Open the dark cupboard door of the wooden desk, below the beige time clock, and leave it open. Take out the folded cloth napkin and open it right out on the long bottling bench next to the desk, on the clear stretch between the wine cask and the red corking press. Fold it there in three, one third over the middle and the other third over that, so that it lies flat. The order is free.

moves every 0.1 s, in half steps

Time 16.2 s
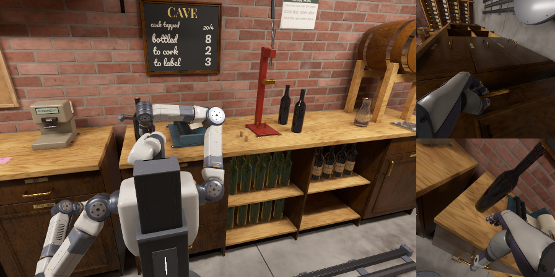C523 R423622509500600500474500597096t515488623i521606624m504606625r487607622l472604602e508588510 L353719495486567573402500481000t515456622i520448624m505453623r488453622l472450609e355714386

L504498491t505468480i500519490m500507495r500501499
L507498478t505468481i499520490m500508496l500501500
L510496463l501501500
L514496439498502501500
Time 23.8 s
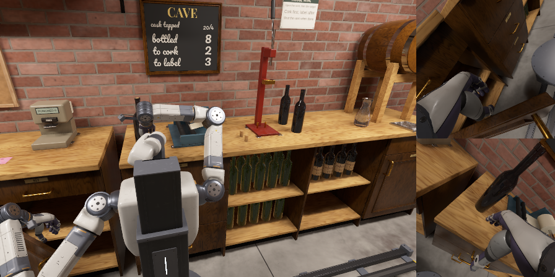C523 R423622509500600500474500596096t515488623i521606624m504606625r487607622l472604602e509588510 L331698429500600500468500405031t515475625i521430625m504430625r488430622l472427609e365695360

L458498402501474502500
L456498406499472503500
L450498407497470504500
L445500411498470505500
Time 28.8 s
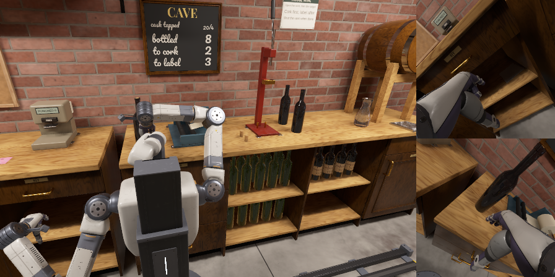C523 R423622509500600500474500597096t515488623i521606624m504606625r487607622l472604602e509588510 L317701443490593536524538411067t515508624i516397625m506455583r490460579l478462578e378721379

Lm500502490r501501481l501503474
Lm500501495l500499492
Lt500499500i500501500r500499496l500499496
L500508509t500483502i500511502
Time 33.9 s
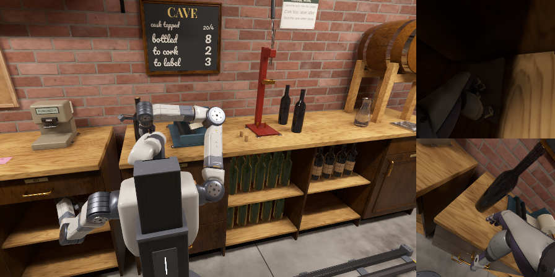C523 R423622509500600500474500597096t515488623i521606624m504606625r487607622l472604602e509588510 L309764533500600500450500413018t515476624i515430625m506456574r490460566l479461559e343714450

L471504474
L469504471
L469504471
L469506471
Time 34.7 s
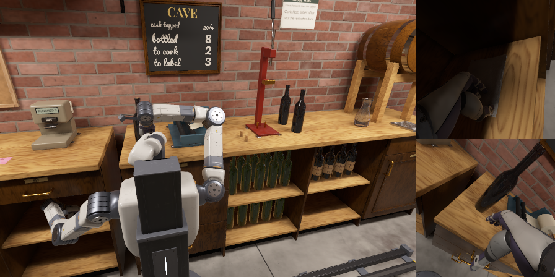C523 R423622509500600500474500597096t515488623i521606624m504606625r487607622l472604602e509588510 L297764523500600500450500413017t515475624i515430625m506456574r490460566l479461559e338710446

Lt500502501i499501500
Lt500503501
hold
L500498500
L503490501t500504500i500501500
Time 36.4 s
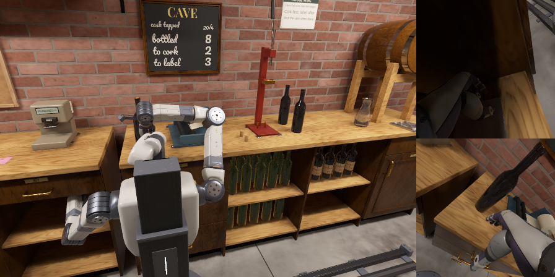C523 R423622509500600500474500597096t515488623i521606624m504606625r487607622l472604602e508588510 L331758534498600499420498440018t515476625i515430626m506456574r490460566l479461559e345715451

hold
L500500500499500498500
hold
hold
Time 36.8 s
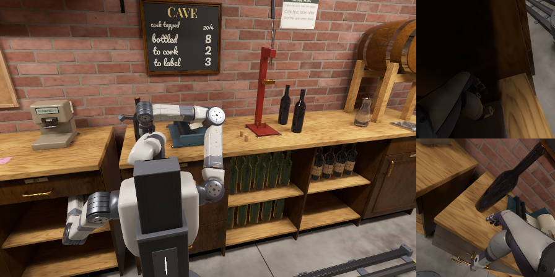C523 R423622509500600500474500597096t515488623i521606624m504606625r487607622l472604602e508588510 L332757534499600499419499441018t515476625i515430626m506456574r490460566l479461559e346715452

L498506501
L497512499
L497518499502500499500
L497524499
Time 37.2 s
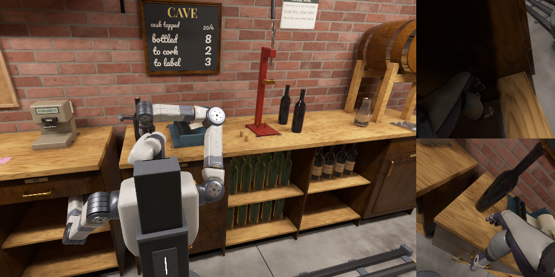C523 R423622509500600500474500597096t515488623i521606624m504606625r487607622l472604602e509588510 L331760534500600499419499441018t515476625i515430626m506456574r490460566l479461559e346715452

L498522501
L500518500
L500510500
hold
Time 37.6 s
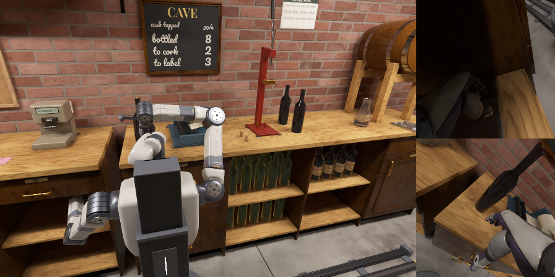C523 R423622509500600500474500597096t515488623i521606624m504606625r487607622l472604602e509588510 L331763534500600499419499441018t515476625i515430626m506456574r490460566l479461559e347716452

hold
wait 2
L500502500
L500504500
L500506500
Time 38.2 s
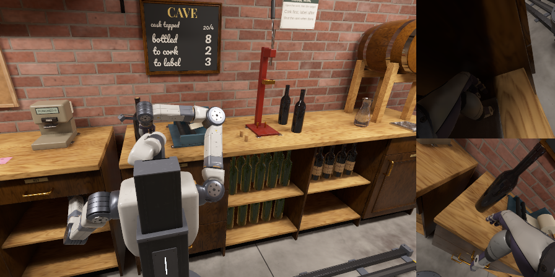C523 R423622509500600500474500597096t515488623i521606624m504606625r487607622l472604602e509588510 L331764534500600499419499441018t515476625i515430626m506456574r490460566l479461559e347716452

hold
L500504500
hold
hold
hold
L500504500
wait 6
Lt500495500i500506500
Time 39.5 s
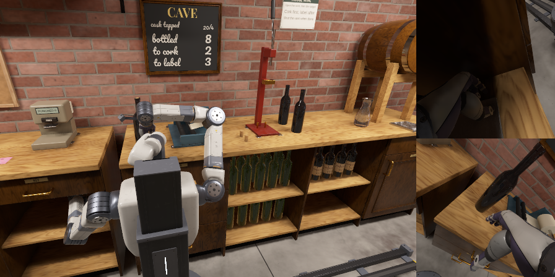C523 R423622509500600500474500597096t515488623i521606624m504606625r487607622l472604602e509588510 L331764534499600499419499441018t515476625i515430626m506456574r490460566l479461559e347716452

hold
Lt500494500i500506500
Lt500494500i501506500
Lt500495500i501506500
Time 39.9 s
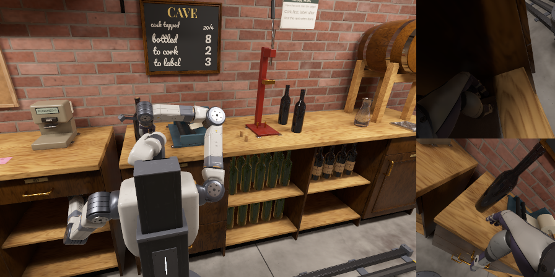C523 R423622509500600500474500597096t515488623i521606624m504606625r487607622l472604602e508588510 L331764534499600499419499441008t515471625i516438626m506456574r490460566l479461559e347716452

Lt500495500i501506500
Lt500494500i500506500
Lt500494500i500506500
Lt500493499i500507499
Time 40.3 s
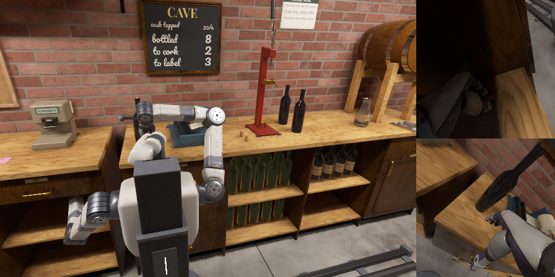C523 R423622509500600500474500597096t515488623i521606624m504606625r487607622l472604602e509588510 L331764534499600499419499441000t515465625i516445626m506456574r490460566l479461559e347716452

Lt500493500i501507499
Lt501493500i501506499
Lt501497500
Lt501493498
Lt501488496i501509497m500500498r500500498l500500499
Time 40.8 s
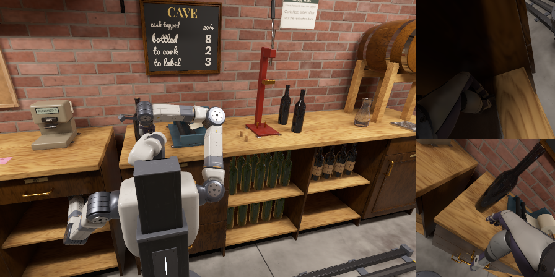C523 R423622509500600500474500597096t515488623i521606624m504606625r487607622l472604602e509588510 L331764534499600499419499441000t515463626i517448626m506456574r490460566l479461559e347716452

Lt501484495i502512496m500500497r500500497l501500497
Lm500500497r500500497
Lm500500497r500500497l501499497
Lm500500497r500500497
Lm500500497r500500497l500500498
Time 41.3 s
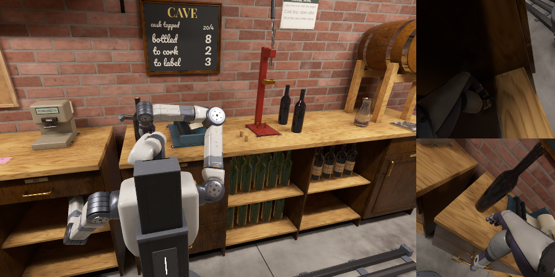C523 R423622509500600500474500597096t515488623i521606624m504606625r487607622l472604602e509588510 L331764534499600499419499441000t515463626i517448626m506456570r490460562l479460555e347716452

Lm500500497r500500497l500500498
Lm500500497l500500498
L500500500m500500497r500499497l500499498
L501496497m500500497l500499498
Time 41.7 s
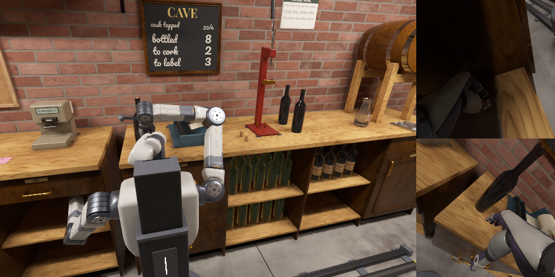C523 R423622509500600500474500597096t515488623i521606624m504606625r487607622l472604602e509588510 L331764534499600499419499441000t515463626i517448626m506456566r490460559l479460553e347716452

L503488494
L503474480503500501500m500499498r499499499l500499499
L502462465507498501500l500499499
L497464443515494503500r500499499
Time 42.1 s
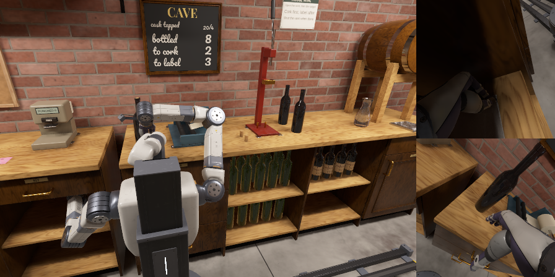C523 R423622509500600500474500597096t515488623i521606624m504606625r487607622l472604602e509588510 L332759530499600502419500441000t515463626i517448626m506455563r490459557l478458551e346717446

L495476421524492503500r500498499
L493484407530490505500
L492486405530488505500
L492486405528484501500e546522384
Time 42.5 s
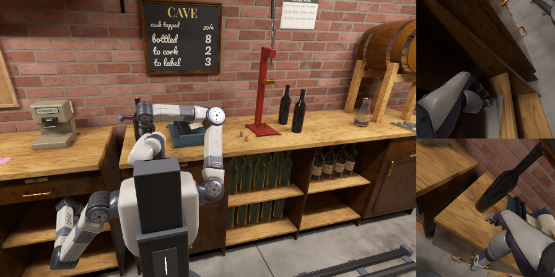C523 R423622509500600500474500596096t515488623i521606624m504606625r487607622l472604602e509588510 L330755514495598520424509436000t515463626i517448626m506455563r490457556l478458551e349722421

L492484410522482495500e554518400
L491482412515476490500
L493478420505472484500
L496478428500470478500
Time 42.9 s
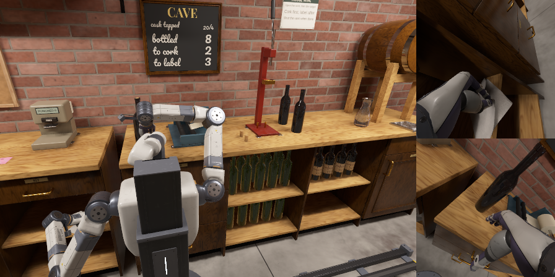C523 R423622509500600500474500596096t515488623i521606624m504606625r487607622l472604602e509588510 L328751496496595531436521426000t515463626i517448626m506455563r490457556l478458551e359725403

L496476432499470476500
L496474432497470477500
L496472432495470478500
L497466429494472480500
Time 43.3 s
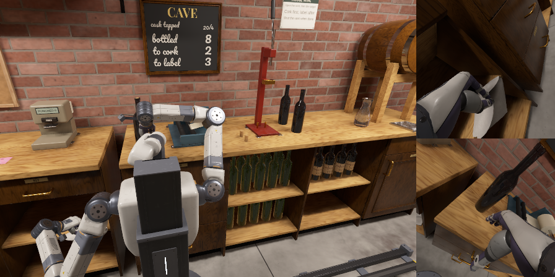C523 R423622509500600500474500596096t515488623i521606624m504606625r487607622l472604602e509588510 L328745482506595529458529414000t515462626i517448626m506455563r490457556l478458551e366725392

L497460425494472485500
L499456424495474491500e538490456
L501452423495478498500e539488457
L500456435494482501500
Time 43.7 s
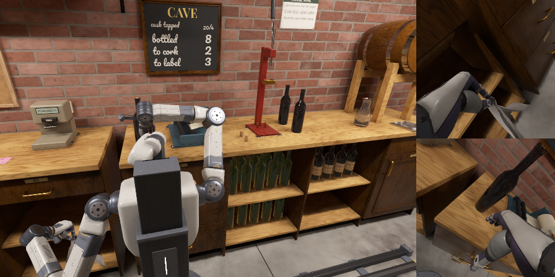C523 R423622509500600500474500596096t515488623i521606624m504606625r487607622l472604602e509588510 L327738468508596528475529408000t515462626i517448626m506455563r490457556l478458551e374722383

L499466451496486500500
L501480470497492499500
L500492487
L499498498
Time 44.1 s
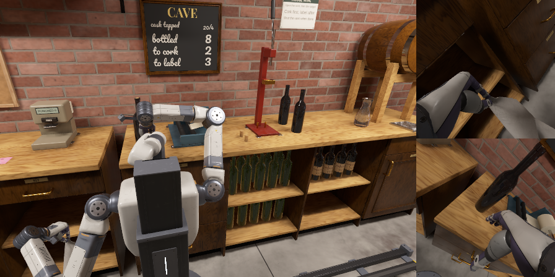C523 R423622509500600500474500597096t515488623i521606624m504606625r487607622l472604602e509588510 L327731459505597526483526405000t515462626i517448626m506455563r490457556l478458551e377720378

hold
hold
hold
hold
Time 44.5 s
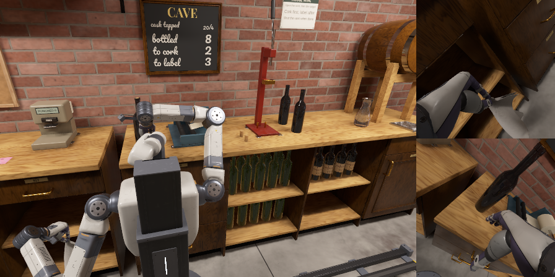C523 R423622509500600500474500597096t515488623i521606624m504606625r487607622l472604602e509588510 L327731459505597526482526405000t514462626i517448626m506455563r490457556l478458551e377720379

hold
R500498500 L500498500
R500494500 L500494500
R500486500e500486500 L500486500e502486499
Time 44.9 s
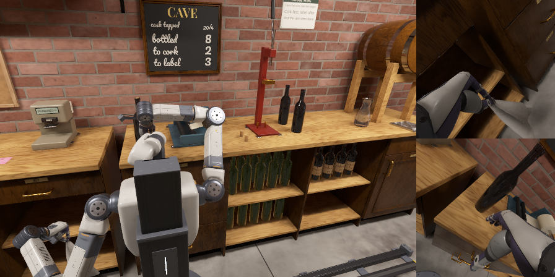C523 R423621509500600500474500597096t515488623i521606624m504606625r487607622l472604602e508588510 L327731459505597526482526405000t514462626i517448626m506455563r490457556l478458551e377720379

R500478500e500476500 L500478500e502476499
R500472500e501470502 L500472500e504470500
R500468500e500466500 L502468499e503466501
R500460500e500460500 L500460500e502460499
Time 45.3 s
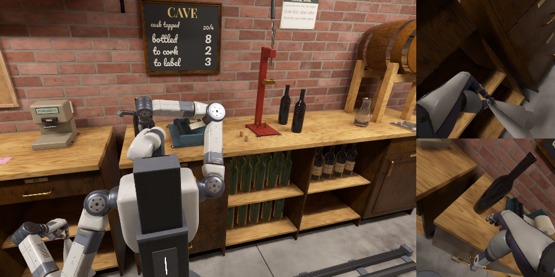C523 R423615509500600500474500597096t515488623i521606624m504606625r487607622l472604602e508582510 L327725459505597526482526405000t514462626i517448626m506455563r490457556l478458551e377715379

R500454500e500456500 L500454500e499456498
R500448500e499454498 L500448500e497454499
R500444500e498452496 L500444500e495452498
R500450500e499454498 L500450500e497454499
